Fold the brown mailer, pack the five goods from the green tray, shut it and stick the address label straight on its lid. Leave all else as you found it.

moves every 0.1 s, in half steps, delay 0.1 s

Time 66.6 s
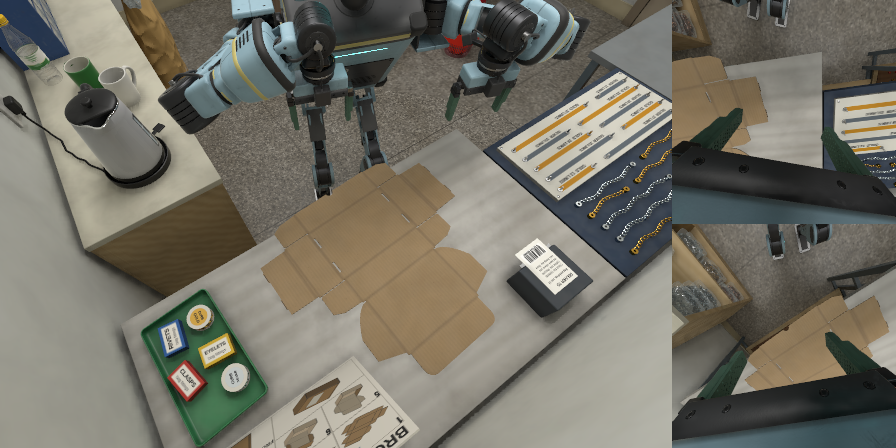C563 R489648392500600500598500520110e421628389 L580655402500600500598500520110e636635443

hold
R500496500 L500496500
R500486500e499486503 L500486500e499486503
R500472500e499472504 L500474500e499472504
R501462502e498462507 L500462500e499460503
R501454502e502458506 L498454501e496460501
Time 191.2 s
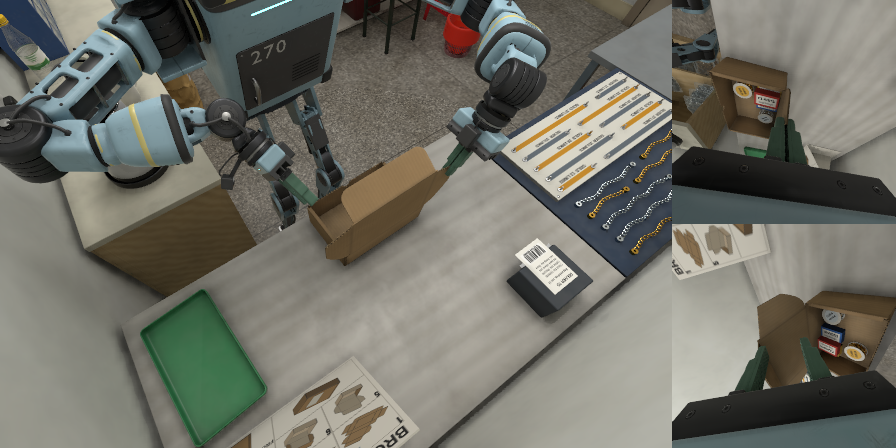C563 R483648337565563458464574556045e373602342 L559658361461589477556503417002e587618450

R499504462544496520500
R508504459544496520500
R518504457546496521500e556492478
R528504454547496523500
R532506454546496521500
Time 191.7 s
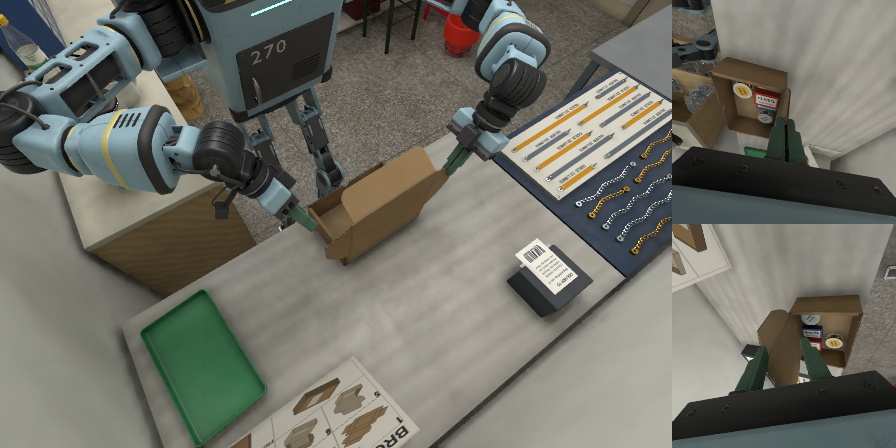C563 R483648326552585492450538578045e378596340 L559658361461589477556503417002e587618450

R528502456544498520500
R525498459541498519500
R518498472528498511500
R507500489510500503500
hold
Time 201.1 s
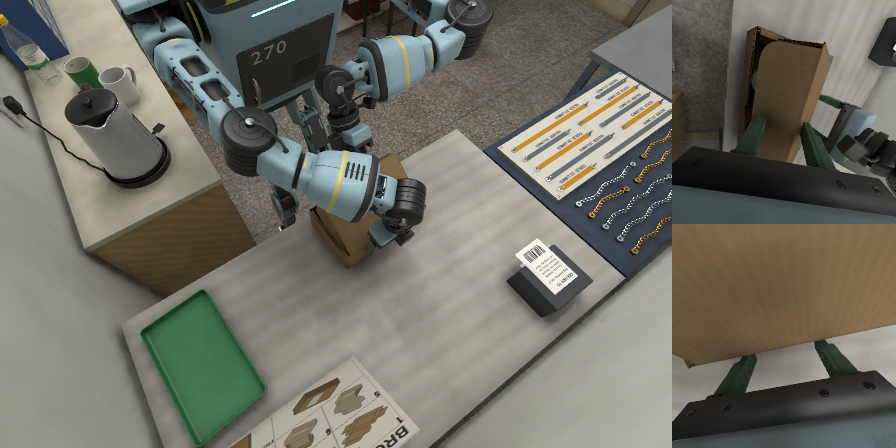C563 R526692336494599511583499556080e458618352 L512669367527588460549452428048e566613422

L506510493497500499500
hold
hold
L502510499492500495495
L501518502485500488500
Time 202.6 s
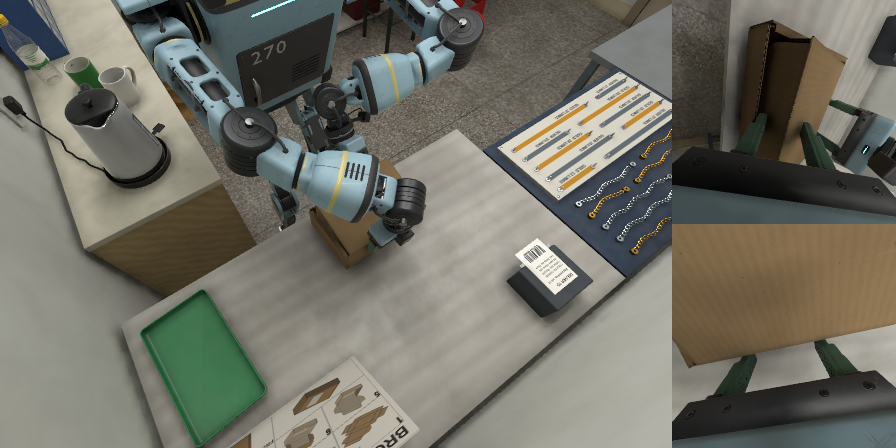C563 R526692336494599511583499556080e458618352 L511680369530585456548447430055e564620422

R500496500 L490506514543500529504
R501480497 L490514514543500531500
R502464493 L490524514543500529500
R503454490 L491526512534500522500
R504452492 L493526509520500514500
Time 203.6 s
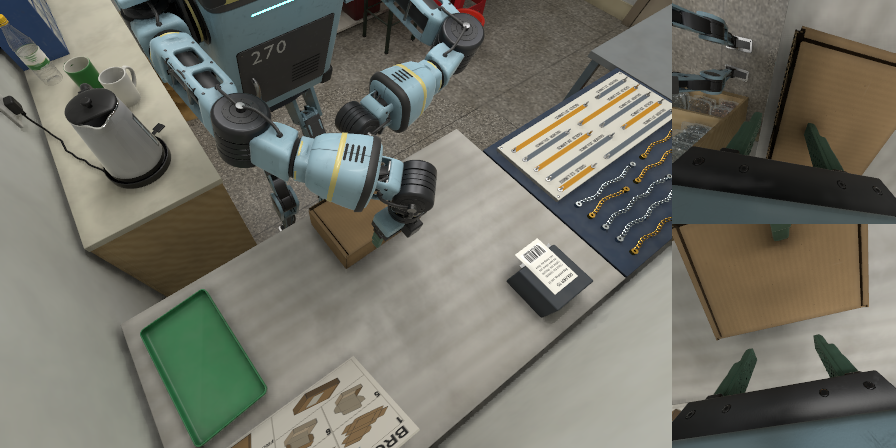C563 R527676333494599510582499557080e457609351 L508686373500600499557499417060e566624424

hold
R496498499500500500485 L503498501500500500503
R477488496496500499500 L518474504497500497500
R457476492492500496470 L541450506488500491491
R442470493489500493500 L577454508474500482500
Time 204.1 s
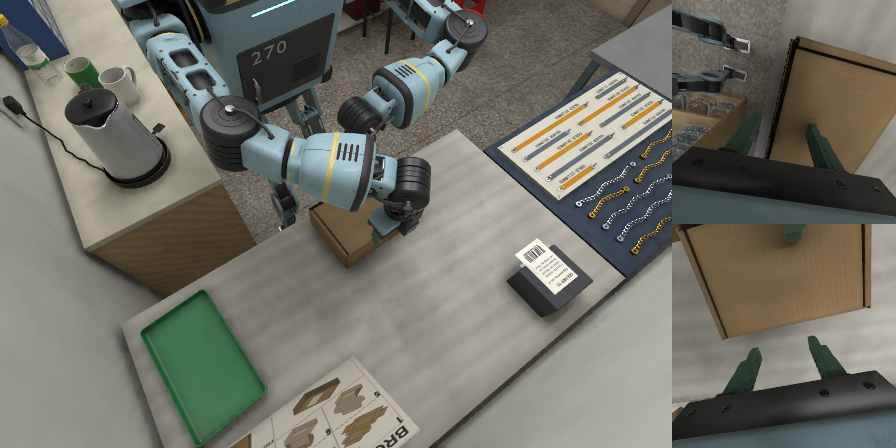C563 R524674333496600507582499557058e454608348 L511682374502600497556496418062e567623425

R438470495489502493481 L610472511461500474491
R440474494490500495500 L627476511455500470500e575468583
R449478493492500495500 L631474508454500468495e566472589
R466488495 L630476495457500469500e556484590
L629478480461500474497e544492584
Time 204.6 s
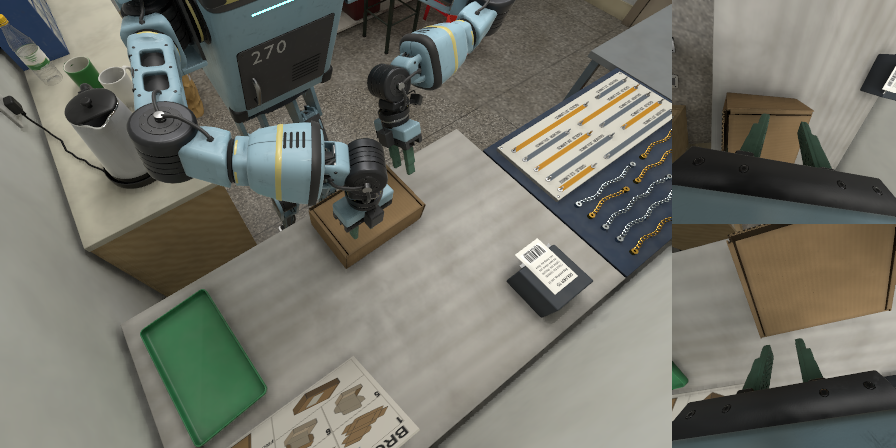C563 R508667331502600498583500556032e432601338 L543673376527588460549452428041e585614444

L623486457469500479500e530496564
L615492435477502483500e512498534
R500500500 L605496421481502488500e503500509
L598500413483502489496e497504491
L596500412486502490500e490508478
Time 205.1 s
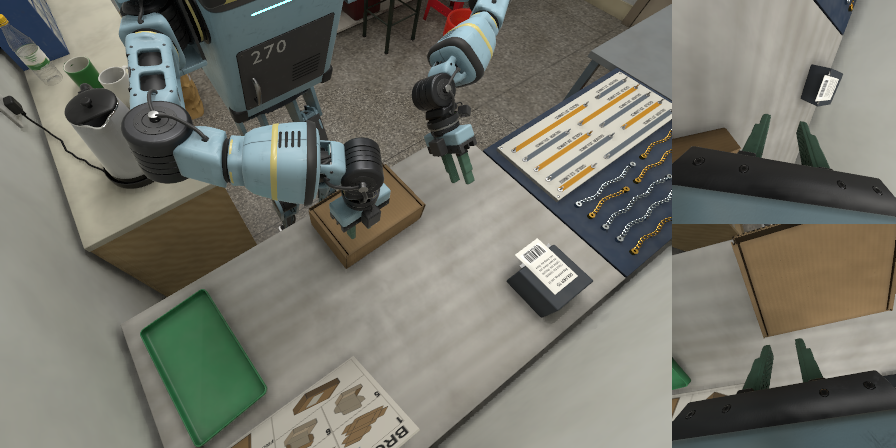C563 R508667331502600498583500556032e431600337 L575671361540569440539428443034e592613458

L592496415486502492500e488508473
L578498429488502491500e488508473
L559502445491502493500e489510474
L531498467e492504484
L509500488498500501503
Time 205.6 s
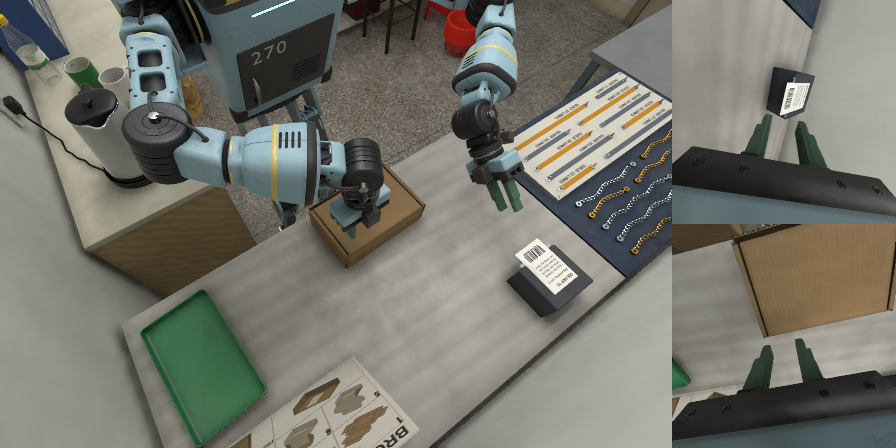C563 R508667331502600498583500556032e431600337 L595670343544560433532420449034e589615451

hold
L498500501498500501495
hold
hold
hold
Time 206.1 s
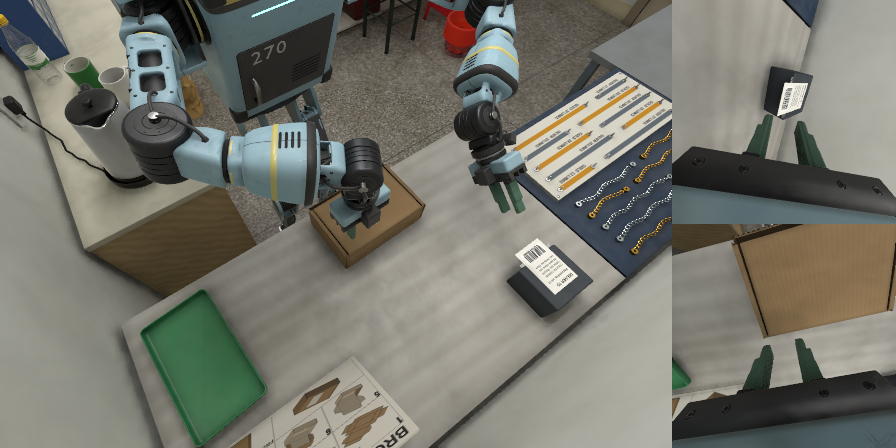C563 R508667331502600498583500556032e431601337 L596670341543559432532419450032e588615451

L511528483486500492500
L522552466472500482500
L526564461469500479500
L527556458470500481495
L525544457478500487500
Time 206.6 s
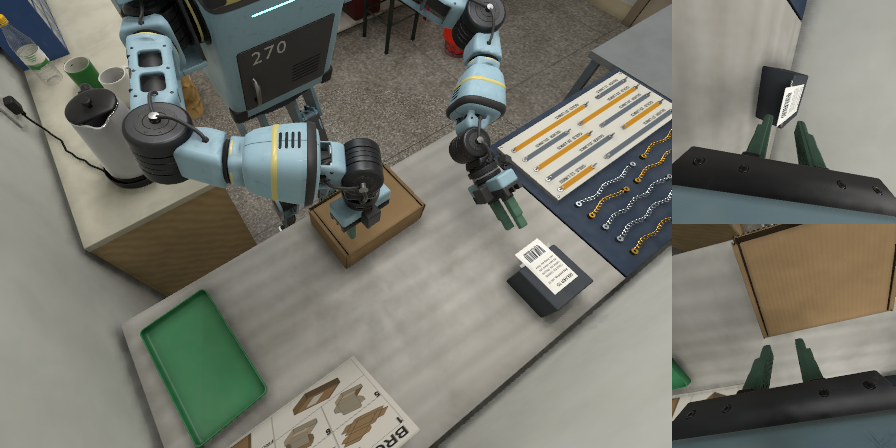C563 R508667331502600498583500556032e431601337 L601680334549540423521408466031e584628449

L525524457489500493495
L525510459
L523508464497500499500
L513504478
L504502492500500500500
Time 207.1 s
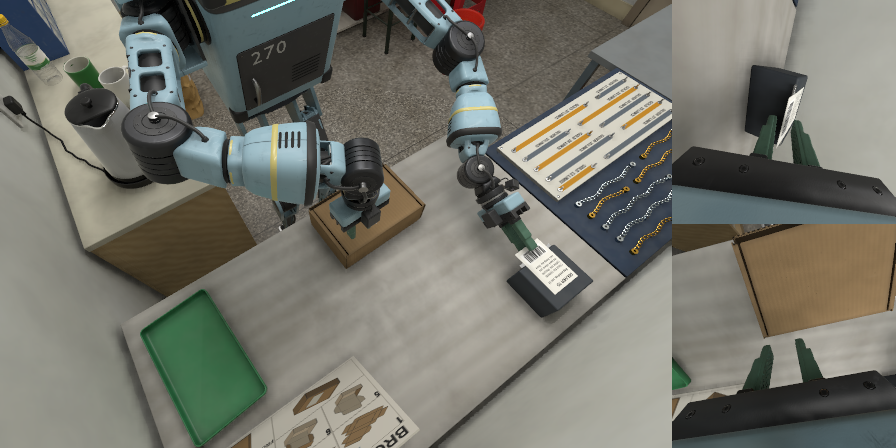C563 R508667331502600498583500556032e431600337 L608686324551531420517405474022e573637439

hold
L500500500500500500478
hold
hold
hold
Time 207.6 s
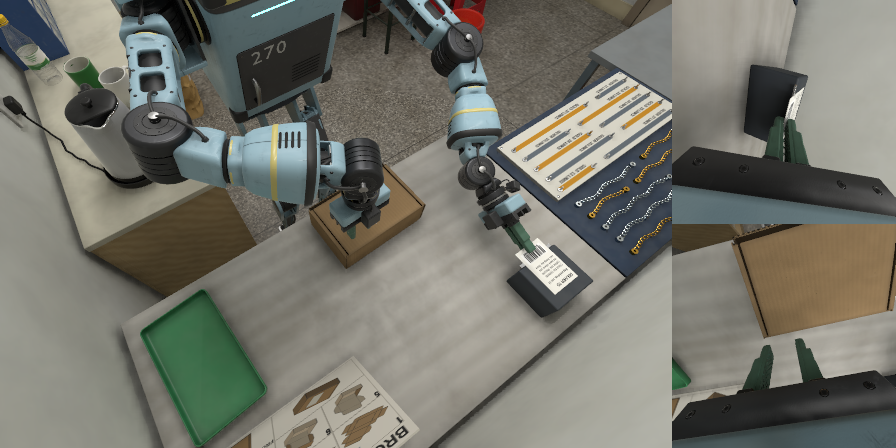C563 R508667331502600498583500556032e431601337 L608685323551530420516405474003e572638437

hold
L499516503
hold
hold
L485510523e520488518
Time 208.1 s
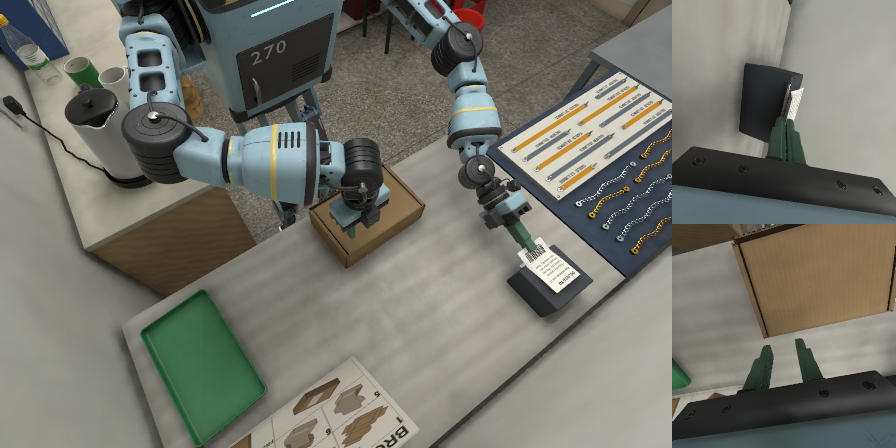C563 R508667331502600498583500556032e431601337 L608684323551529419515404476000e572638438

L471502543
L463486561
L458470566
L453460568
L442462568
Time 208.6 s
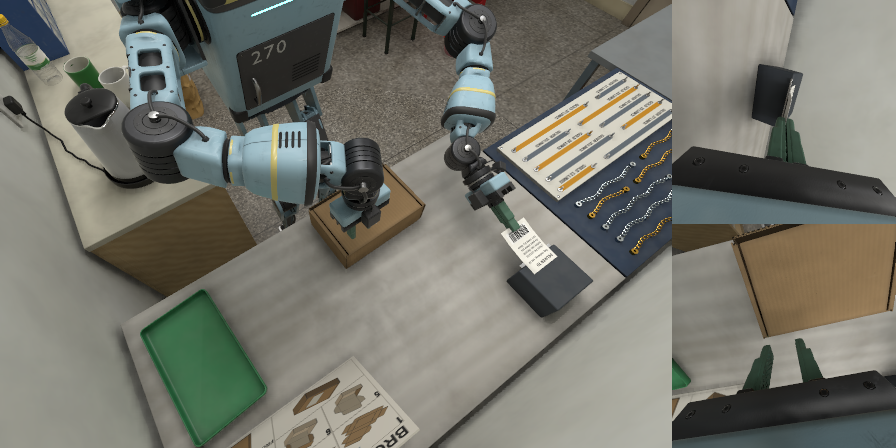C563 R508667331502600498583500556032e431600337 L599680337551531420517405474000e582634449

L427462567500498500500e527484544
L413462566500496500500e517488528
L407464562e506498517
L401466555500496500500e499504504
L397474544e487514483
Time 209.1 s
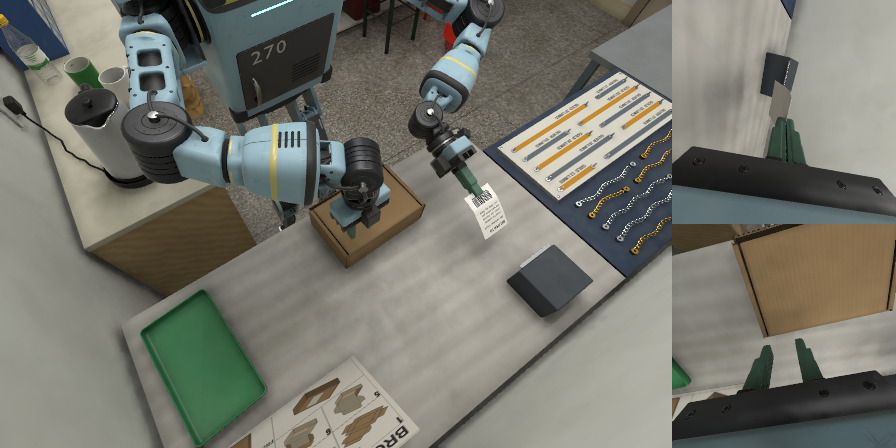C563 R508667331502600498583500556032e431600337 L577669354552531421517405474000e588631460

L392484531e477522466
L386494514e463532445
L379504502e447538430
L378506498e435540426
L378500498e426538427
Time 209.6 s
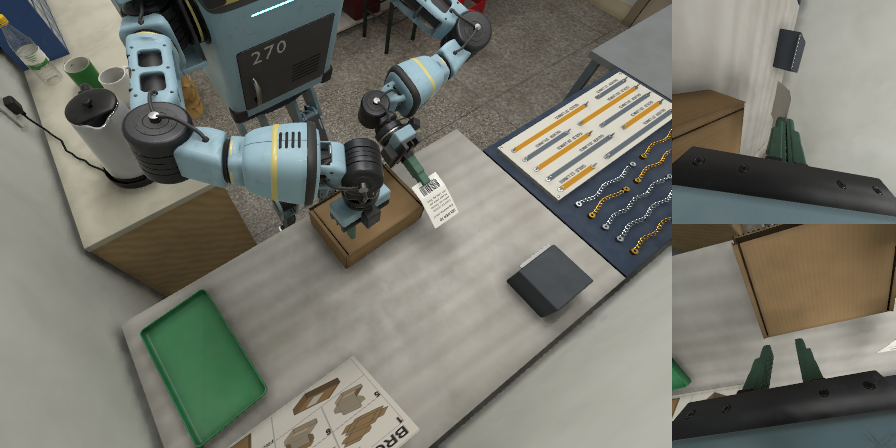C563 R508667331502600498583500556032e431601337 L545667360553531421518405475000e580638450

L382504498e421536431
L388502496e418530438
L401502498e423524447
L418500498
L455502499
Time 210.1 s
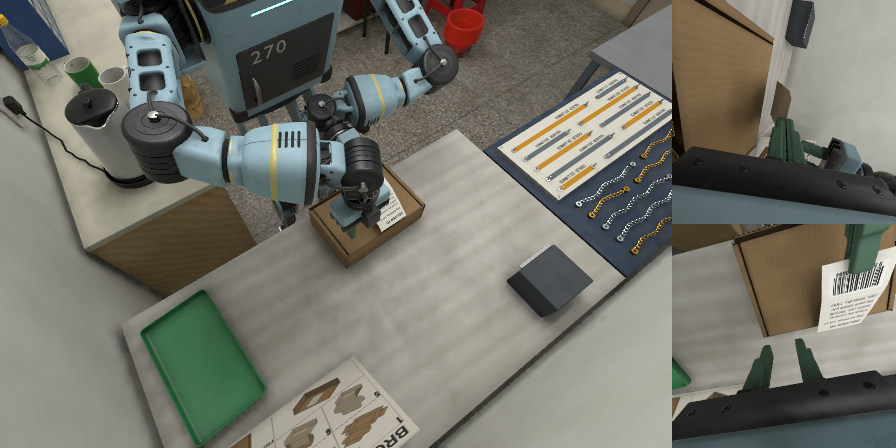C563 R508667331502600498583500556032e431600337 L517667359553531421517405475000e559647432

L487498498
L500500500
hold
R501502504 L500502500
R515510518e517498505 L501514502
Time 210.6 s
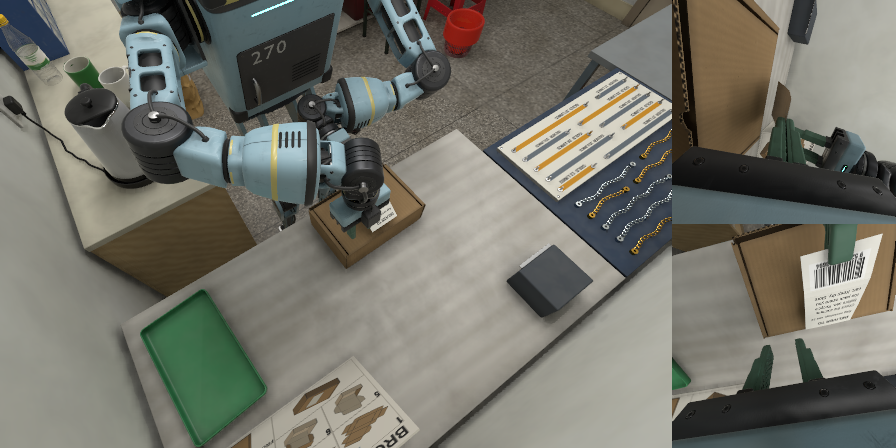C563 R508667331502600498583500556032e431600337 L512667359553531421518405475000e555648429

R530518536 L501528504
R539522548498500501500 L501532508
R542524551 L497530510
R541530547 L494530513
R534534541 L491528516
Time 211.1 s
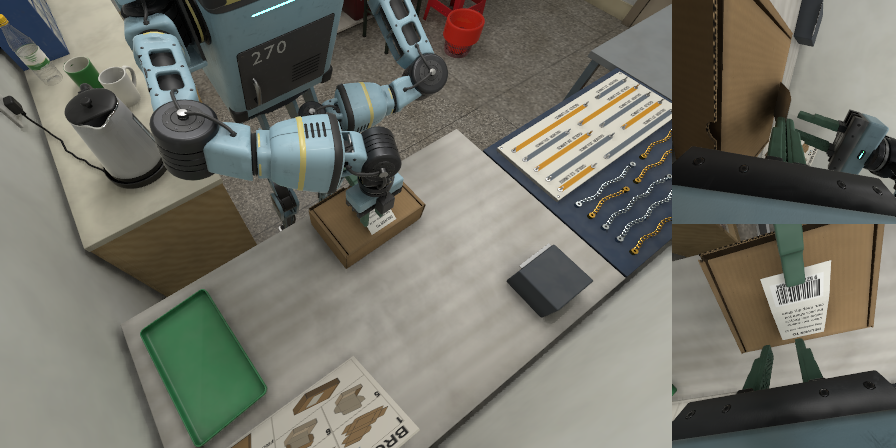C563 R517672342501600497583501556032e439602340 L511675360553531421517405475000e554651431

R523540528 L489526517
R515542518e519518512 L488520515502500499500
R506542511e514516508 L493514509
R503532503 L499504503
R498526501
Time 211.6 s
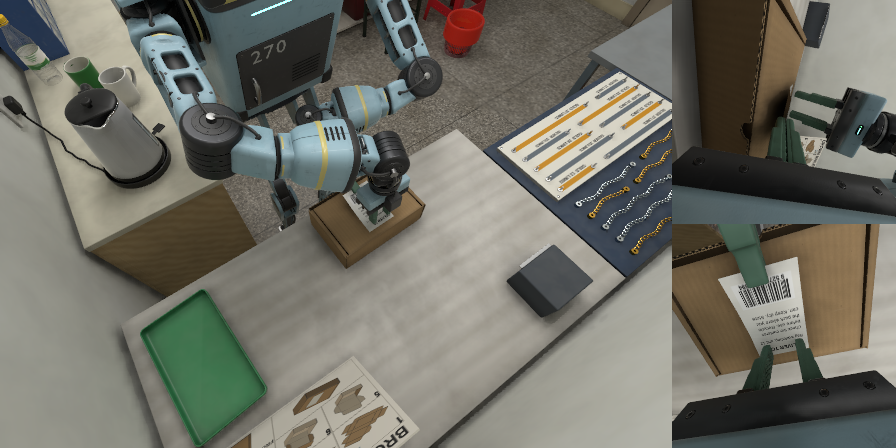C563 R522683348501600497583500556032e446608344 L509680364553531422517405474000e552654433

R499516498
hold
hold
hold
L494498507500500500515
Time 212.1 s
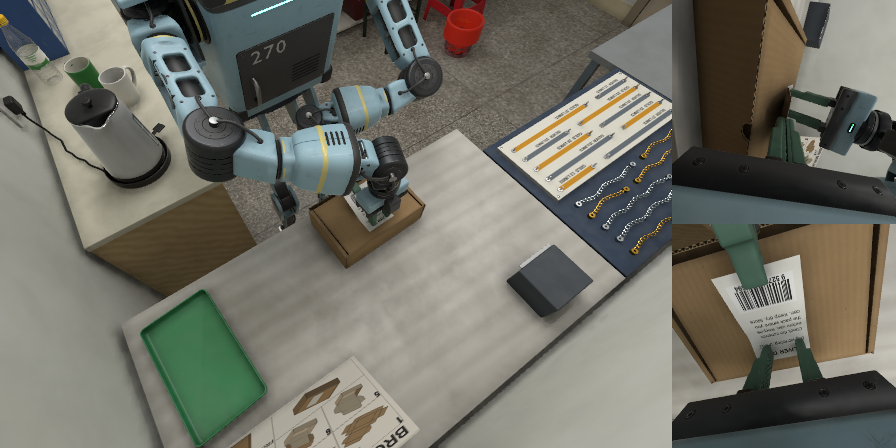C563 R522685348502600497583500556032e447610344 L509680364553531421517405474000e552655433

L488494515500500500514
L476492532503500503500e490504497
L468496546509500507496e485508499
L467514555523500515500
L471536553536500523500
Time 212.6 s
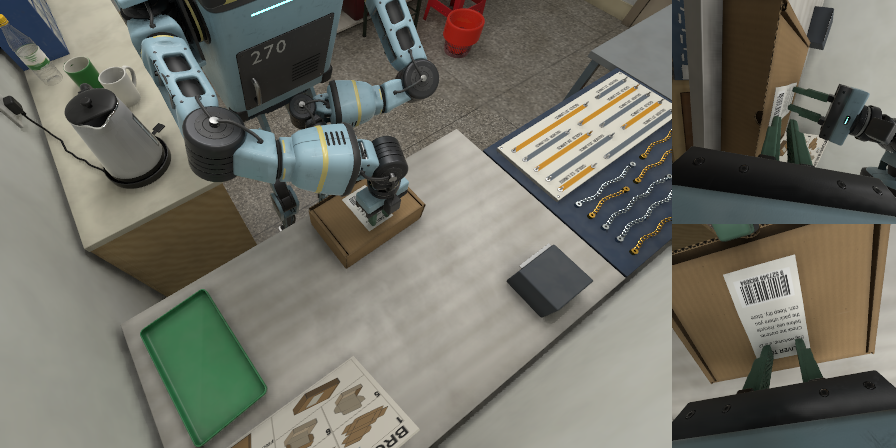C563 R522686348502600497583500556032e447610344 L504679371552535422520406471010e550656433

L483560534536498523500
R497506499 L495574510531498521500
R493506505 L509556488517500513500
R486506514 L516526479506500504503
R479508525 L512508485
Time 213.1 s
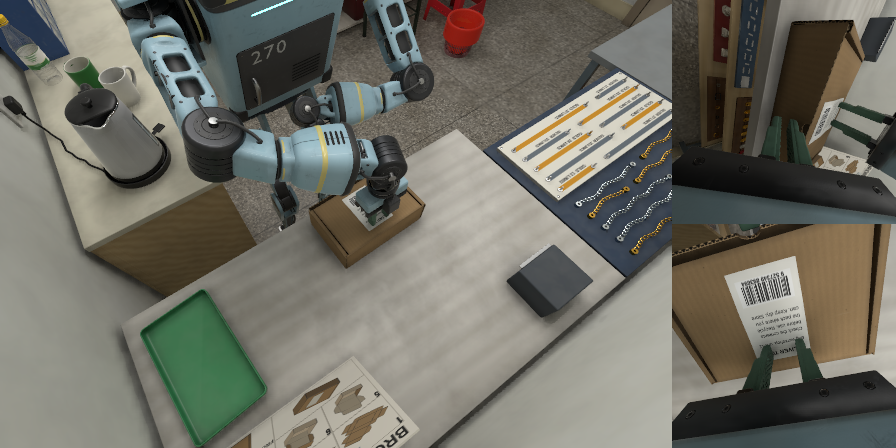C563 R522686348502600497583500556032e446610344 L501693377543564436536423447010e549663440

R476508532 L504500494500500500495
R475506537
R477506536
R478506534
R474508535e492496496
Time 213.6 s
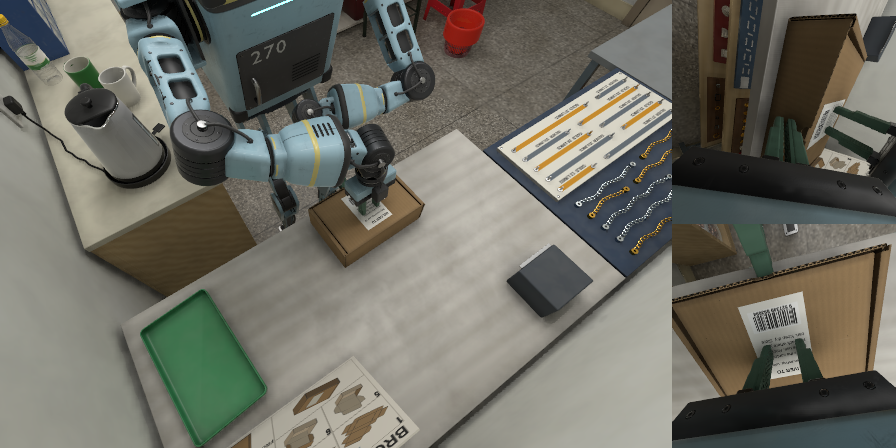C563 R515686357502600497583500556032e442609342 L502694375543564437536424447005e550662440

R478508532
R476508534
R478508534
R482508528
R489508517
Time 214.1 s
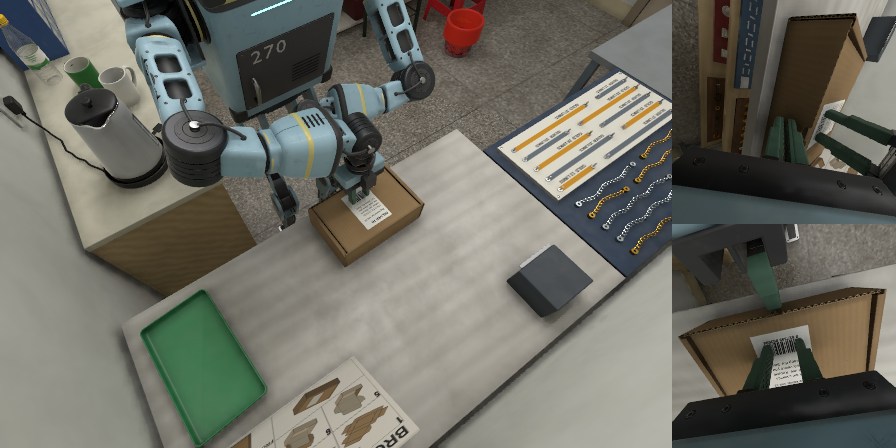C563 R510686364502600497583500556032e440608341 L502694375543564437536424447005e550662440

hold
hold
hold
R497476503 L505480519507502506511e520492503
R491446499501500502509 L513458540512506515524e539486513
R477430479499500496500 L532444548514508520500
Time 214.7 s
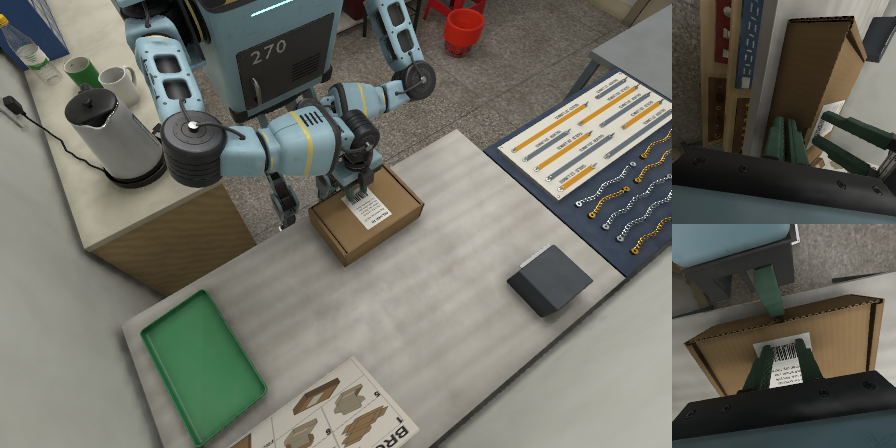C563 R509686366502600497583500556032e439608340 L502694376543565437537424446005e551662440

R457436465500500494512 L554442544516508522520
R443444455501500491500e413462478 L568442535517508524500
R439452450501498491511 L575446524517508524511
R438456448499498492500 L584456514515508522500
R436458447498500490510 L589468506514506520510
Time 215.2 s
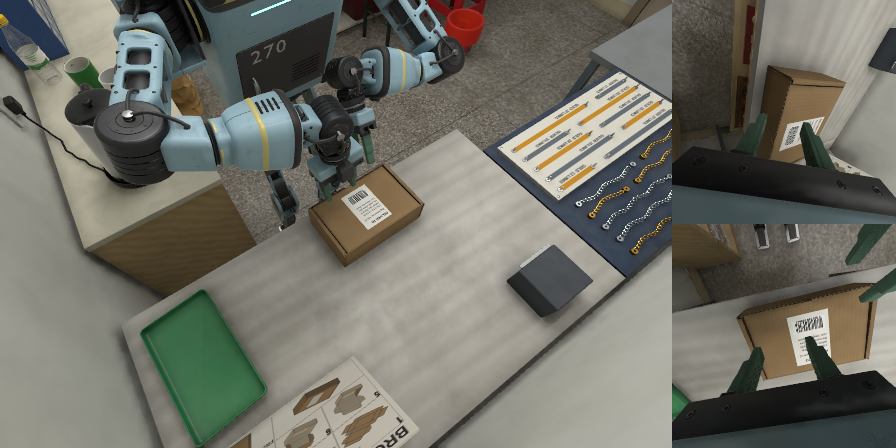C563 R497668357508600497582495557062e420597335 L518677387521582446547443432051e571653453

R435458445498500490500 L593472498516504520500
R437458444499500492508 L595472491515504518511
R444462450500500494500e419488511 L593474492513504519500
R455468459500500494500e434488511 L592474494513502519508
R475482477 L586478496513502517500
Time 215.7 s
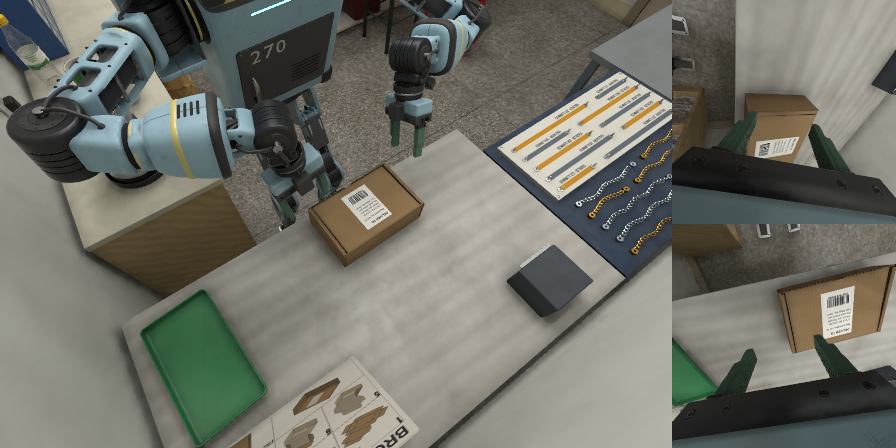C563 R481657343516599496581489557080e394594336 L540669387505590456552460424072e587640470

L573482497511502513500
R501498497500500500500 L544490499507502508500
hold
hold
hold
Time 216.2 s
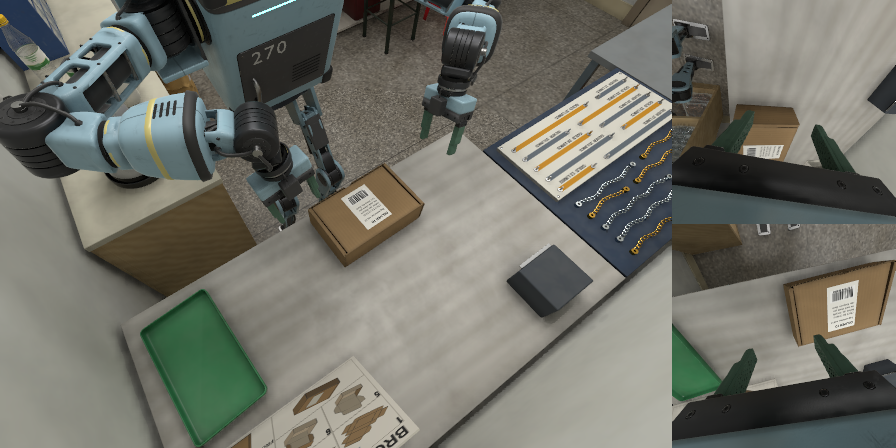C563 R477654339519598496581487557080e389594337 L559665386492593465554475420081e590634475

hold
hold
hold
L500502500
hold
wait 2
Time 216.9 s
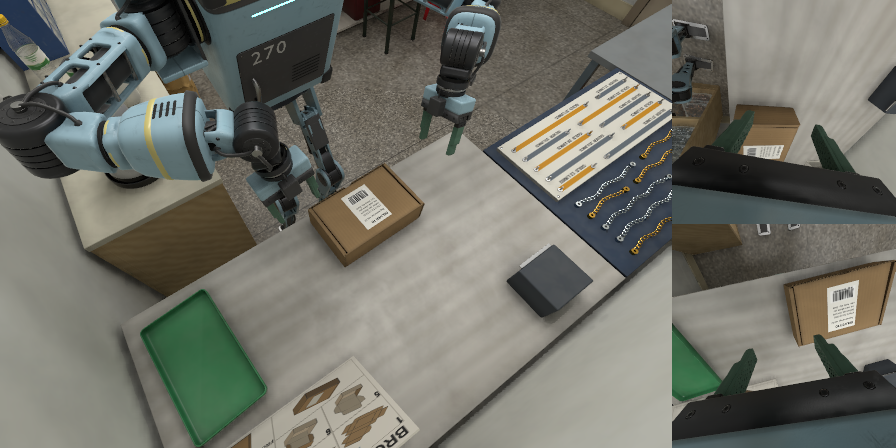C563 R476654339519598496581487557080e389594337 L558665386493593465554474420081e590634475

hold
hold
hold
hold
hold
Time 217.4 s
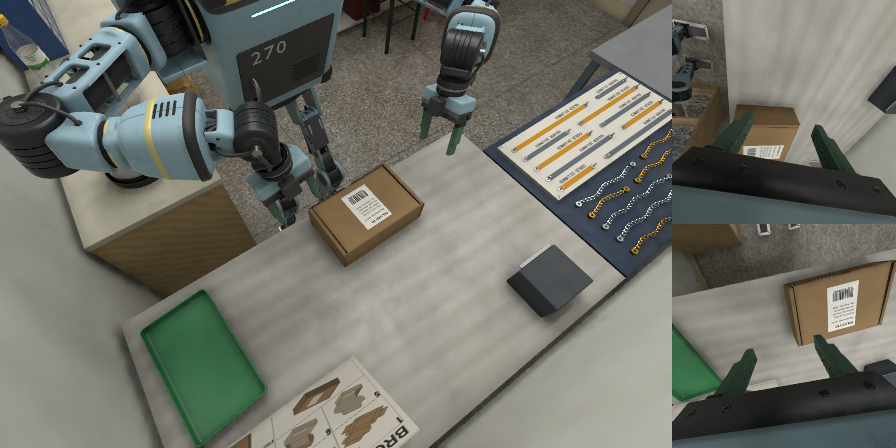C563 R476654339519598496581487557080e389594337 L558665386493593465554474420081e590634475

hold
hold
hold
hold
hold
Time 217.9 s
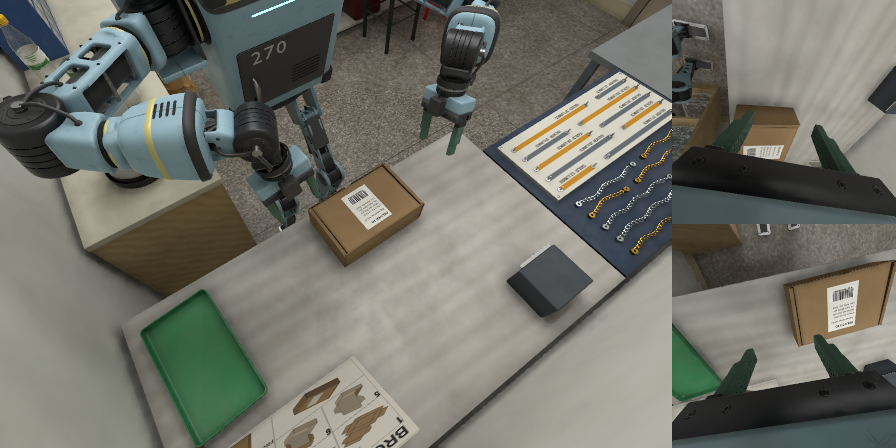C563 R476654339519598496581487557080e389594337 L558665386493593465554474420081e590634475

done
